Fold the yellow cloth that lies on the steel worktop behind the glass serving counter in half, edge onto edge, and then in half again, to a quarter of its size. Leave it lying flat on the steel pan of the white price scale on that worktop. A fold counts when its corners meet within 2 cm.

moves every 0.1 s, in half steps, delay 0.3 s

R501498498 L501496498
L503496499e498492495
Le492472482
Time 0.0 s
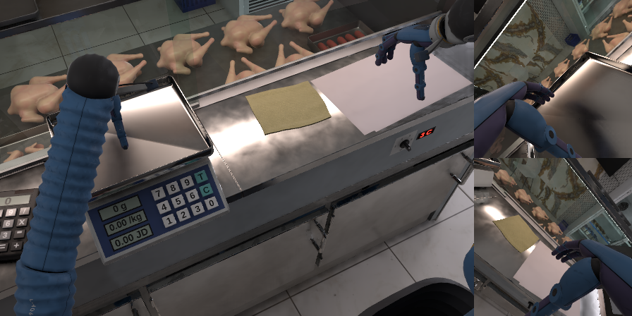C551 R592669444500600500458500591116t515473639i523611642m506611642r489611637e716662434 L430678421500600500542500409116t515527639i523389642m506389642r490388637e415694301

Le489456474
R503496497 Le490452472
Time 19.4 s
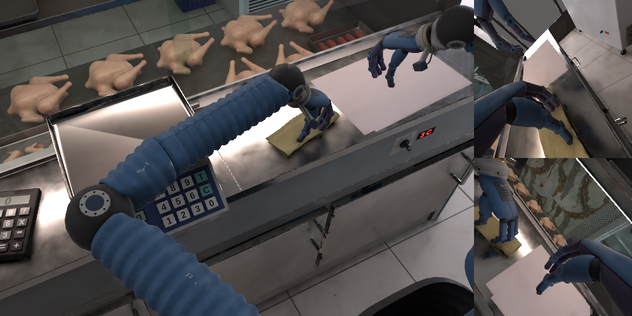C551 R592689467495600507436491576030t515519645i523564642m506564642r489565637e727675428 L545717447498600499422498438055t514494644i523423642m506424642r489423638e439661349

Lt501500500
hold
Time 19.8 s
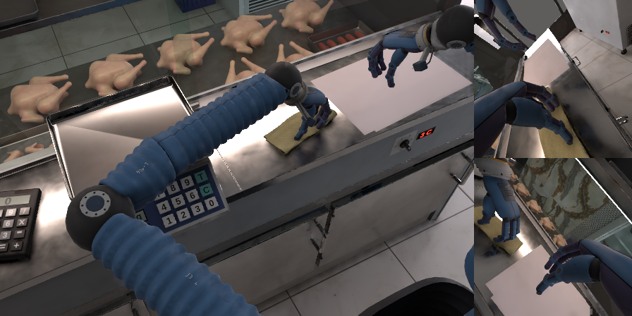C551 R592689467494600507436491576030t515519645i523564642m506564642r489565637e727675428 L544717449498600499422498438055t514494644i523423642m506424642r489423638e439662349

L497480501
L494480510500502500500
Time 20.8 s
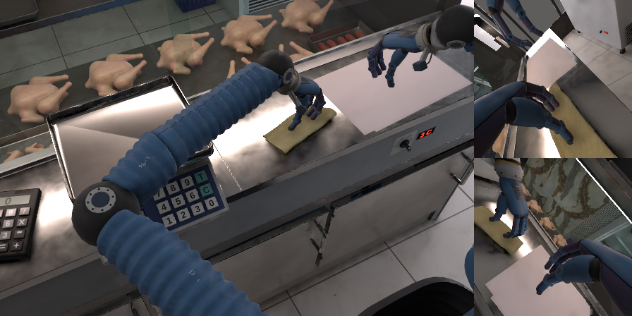C551 R592689467494600507436491576030t515519645i523564642m506564642r489565637e727674428 L540716456498600499420498440055t515494644i523423642m506424642r489423638e441663352

hold
hold
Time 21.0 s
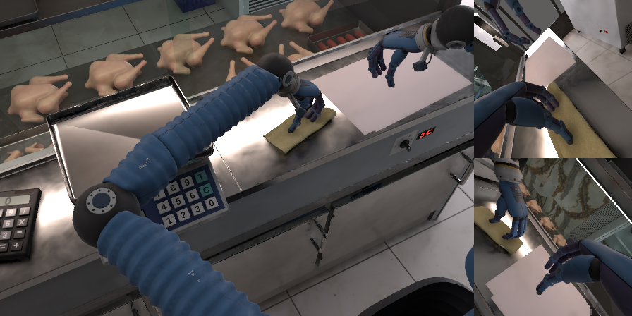C551 R592689467494600507436491576030t515519645i523564642m506564642r489565637e727675428 L540718455498600499420498440055t515494644i523423642m506424642r489423638e440664352

L499504497t500498500i500502500m500501500r500502500
L499506497t500495500i500505500m500504500r500505500
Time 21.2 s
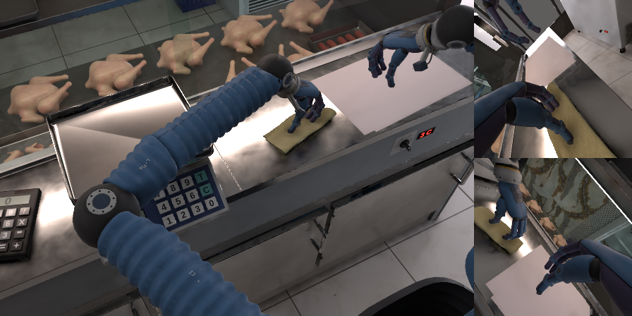C551 R592689467494600507436491576030t515519645i523564642m506564642r489565637e727674428 L541718455498600499420498440055t515494644i523424642m506424642r489423638e440664352

L499504497r500505500
Lt500495500i500505500m500504500r500505500
Lt500495500i500505500m500504500r500505500
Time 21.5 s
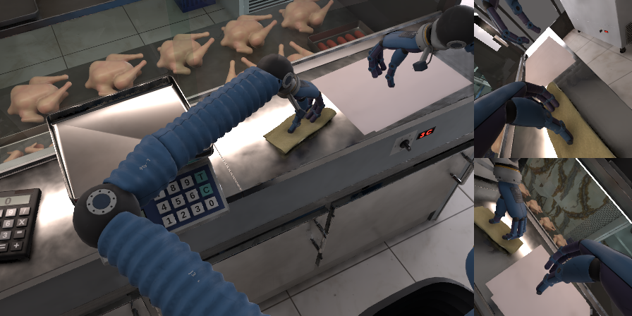C551 R592689467494600507436491576030t515519645i523564642m506564642r489565637e727675428 L541718455498600499420498440054t515494644i523424642m506424641r489424638e440664352

Lt500495500m500504501r500505500
Lt500495500i500504500m500504501r500505500
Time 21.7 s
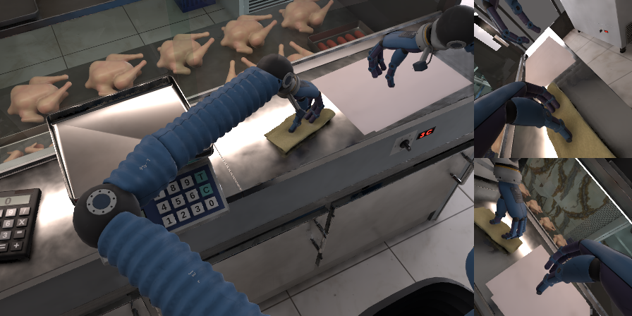C551 R592689467494600507436491576030t515519645i523564642m506564642r489565637e727675428 L540718456498600499420498440047t515490644i523428642m506428641r489428638e440664352

Lt500495500i500504500m500504500r500505500
Lt500495500i500504500m500505500r500505500
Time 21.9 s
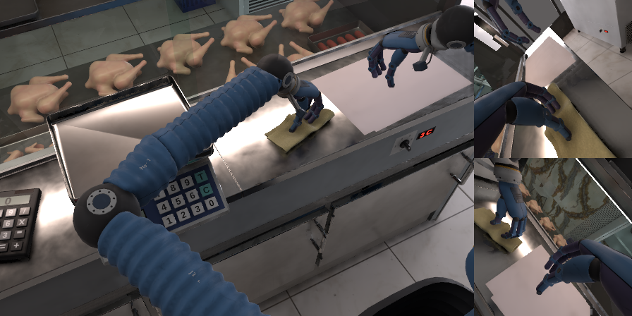C551 R592689467494600507436491576030t515519645i523564642m506564642r489565637e727675428 L540718456498600499420498440042t515487644i523431642m506430641r489431638e440664352

Lt500495500i500504500m500504500r500505500
Lt500495500i500504500m500504500r500505500
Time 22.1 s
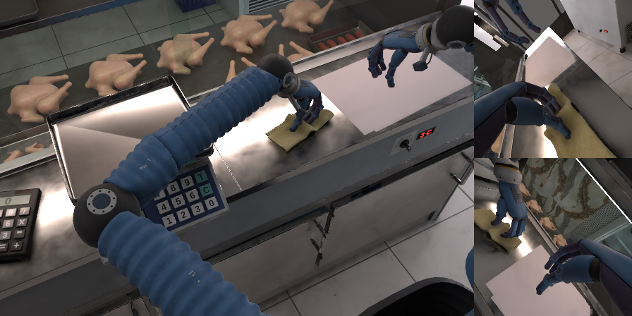C551 R592689467494600507436491576030t515519645i523564642m506564642r489565637e727675428 L540718456498600499420498440037t515485644i523433642m506433642r489434638e441664352

Lt500495500i500504500m500504500r500505500
Lt500495500i500504501m500504501r500505500
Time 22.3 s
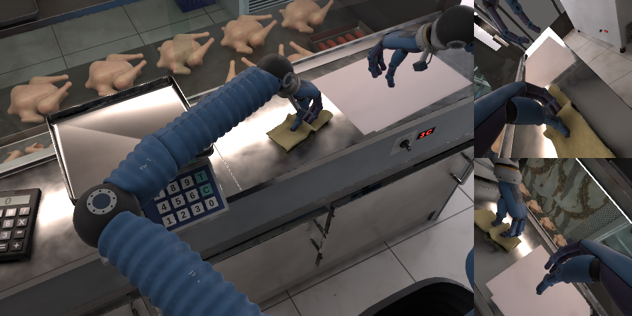C551 R592689467494600507436491576030t515519645i523564642m506564642r489565637e727675428 L540718456498600499420498440032t515483644i523436642m506436642r489438638e441664352

Lt500495500i500504501m500504501r500506500
Lt500495500i500504500m500505500r500506500
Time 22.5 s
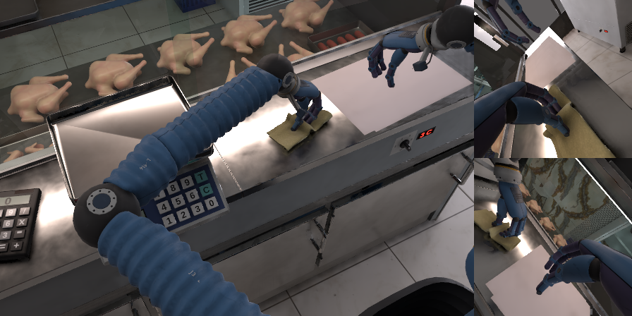C551 R592689467494600507436491576030t515519645i523564642m506564642r489565637e727675428 L540718456498600499420498440027t515481644i523439642m506438641r489441638e441664352

Lt500495500i500506500m500505500r500506500
Lt501495500i500505500m500505500r500506500
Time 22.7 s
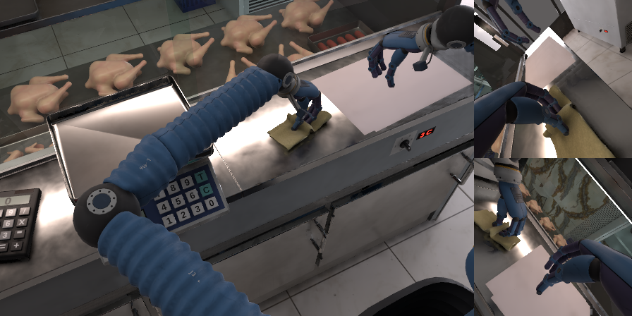C551 R592689467494600507436491576030t515519645i523564642m506564642r489565637e727675428 L540718456498600499420498440023t514479644i523441642m506441642r489444638e441664352

Lt501495500i500505500m500505500r500506500
Lt501500500i500506500m500505500r500506500
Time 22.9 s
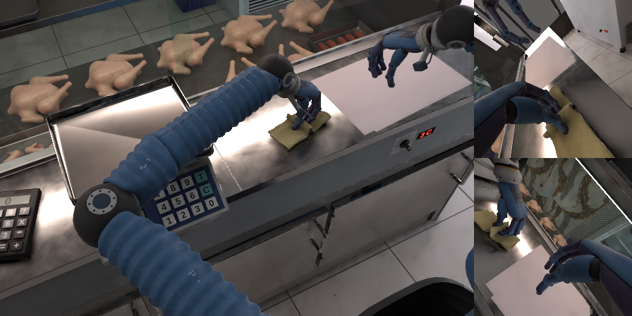C551 R592689467494600507436491576030t515519645i523564642m506564642r489565637e727675428 L540718456498600499420498440017t514477644i523445642m506445642r489449638e441664352

Li500506500m500505500r500505499
Li500506500m500506500
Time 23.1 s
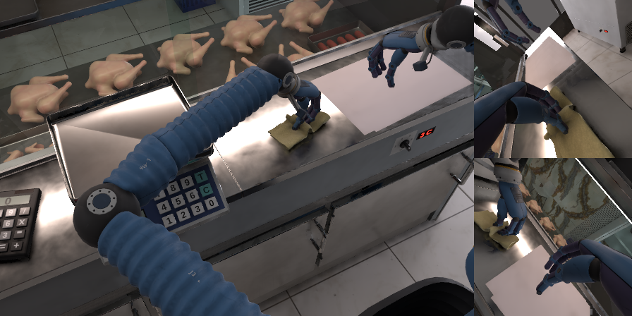C551 R592689467494600507436491576030t515519645i523564642m506564642r489565637e727675428 L540718456498600499420498440014t514476644i523447642m506447642r489452638e441664352

L500504496i499507499m500506499
Lt500499500i499502499m499506499
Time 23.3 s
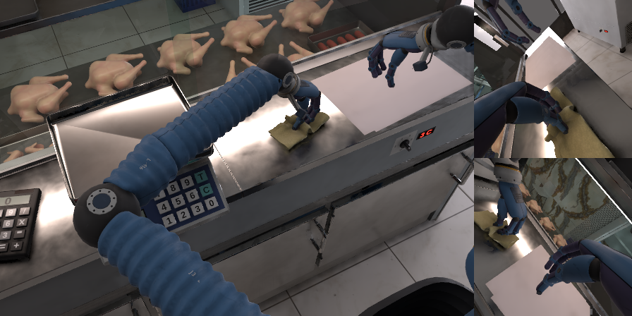C551 R592689467494600507436491576030t515519645i523564642m506564642r489565637e727675428 L540718456498600499420498440012t514477644i524451643m506450643r489456638e441664352

Lt500499500m499507499r500501500
Lt501493501i499505498m499502499
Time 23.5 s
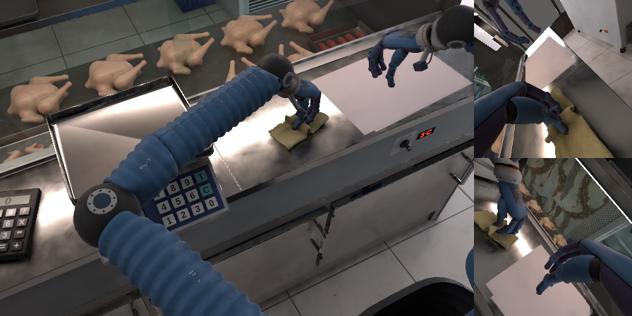C551 R592689467494600507436491576030t515519645i523564642m506564642r489565637e727675428 L541718456498600499420498440011t515479644i524452643m507452643r489457637e441664352

Lt501486500i498508497m500503497
L499496497i498508497
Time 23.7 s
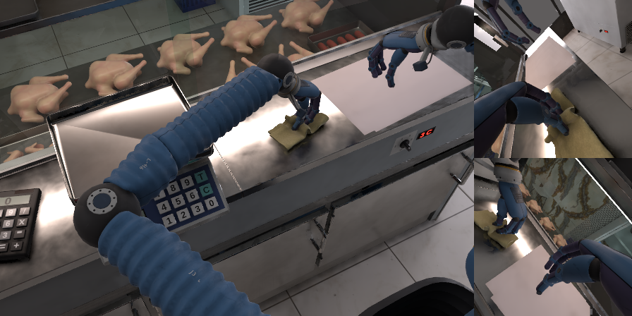C551 R592689467494600507436491576030t515519645i523564642m506564642r489565637e727675428 L541718456498600499420498440011t514480644i523453643m506454643r489458637e441664352

L499484497t501488500i498506497m500503498
L499468497t501491501i499506498
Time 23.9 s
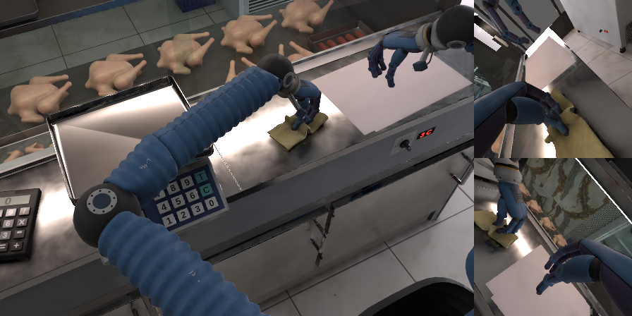C551 R592689467494600507436491576030t515519645i523564642m506564642r489565637e727675428 L541718456498600499420498440010t514480644i523454642m506454643r489458637e441664352

L500452496m500503499e504482501
L500434496501500498500t501492500i499505498e504470500
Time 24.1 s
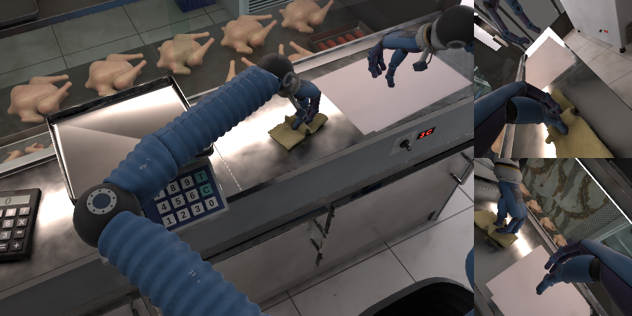C551 R592689467494600507436491576030t515519645i523564642m506564642r489565637e727675428 L540717456498600499420498440009t514478644i523455642m506453642r489458637e441664352

L497420497t501493500
L493414495504500495500
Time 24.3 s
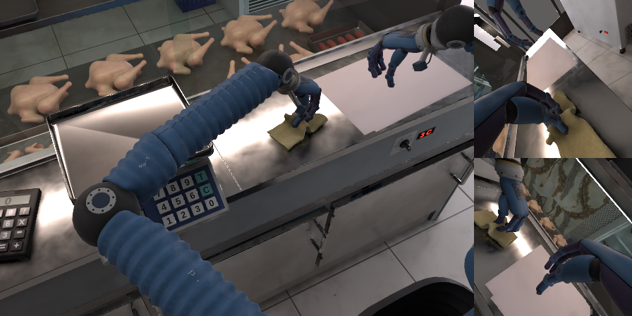C551 R592689467494600507436491576030t515519645i523564642m506564642r489565637e727675428 L540714455498600499420498440009t514478645i523455643m506453642r489458637e441663352

L489414491507500492500
L479416487510500485500t501493500i499504498e479496472
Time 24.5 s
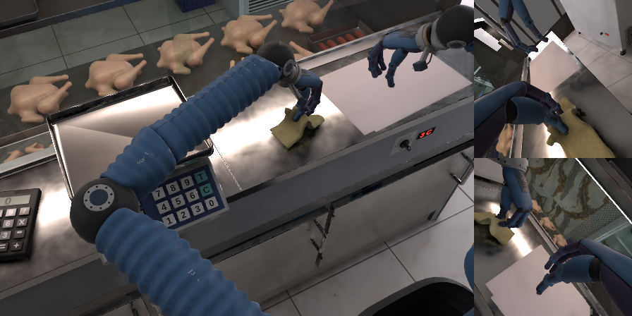C551 R592689467494600507436491576030t515519645i523564642m506564642r489565637e727675428 L540707455499600499420498440009t514478645i523455643m506453643r489458637e441660351

L474416485515500480500e472502463
L474428485515500480500t501494500
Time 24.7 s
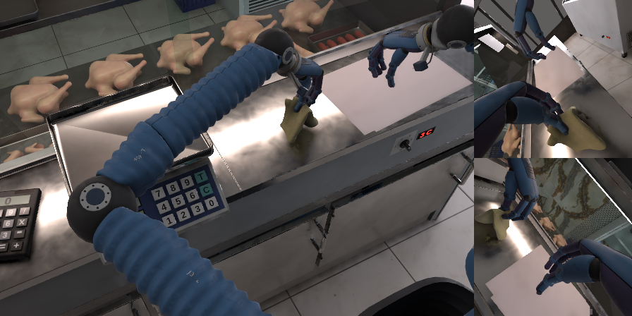C551 R593689467494600507436491576030t515519645i523564642m506564642r489565637e727674428 L540698455501600501420501440009t514478645i523455643m506453643r489458637e440657350

L478442485513500484500
L487468490508500490500
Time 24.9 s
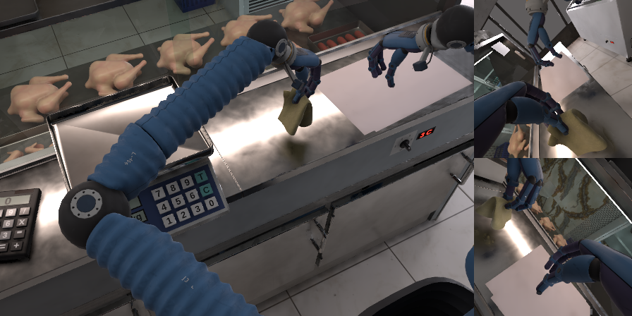C551 R592689467494600507436491576030t515519645i523564642m506564642r489565637e727675428 L538689454507600505420508440009t514478645i523454643m506453643r489458637e438656347

hold
hold
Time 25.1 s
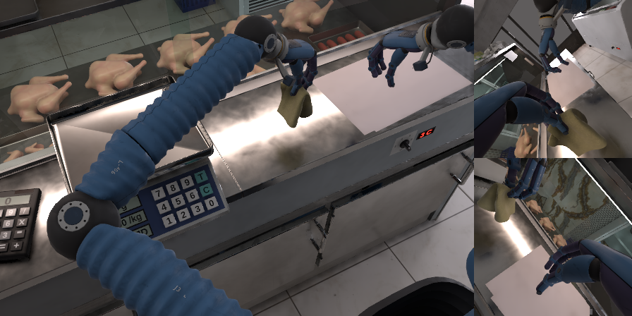C551 R592689467494600507436491576030t515519645i523564642m506564642r489565637e727674428 L536682453513599510421517441009t514478644i524454643m506453643r489458637e435656343

hold
hold
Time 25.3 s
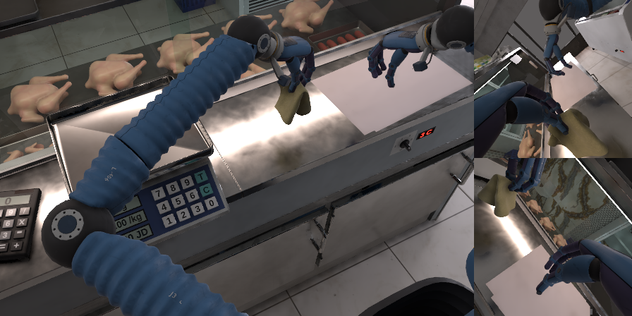C551 R592689467495600507436491576030t515519645i523564642m506564642r489565637e728674428 L535680453516598513422521442009t514478644i524454643m506453643r489458637e433657340

hold
L497496497
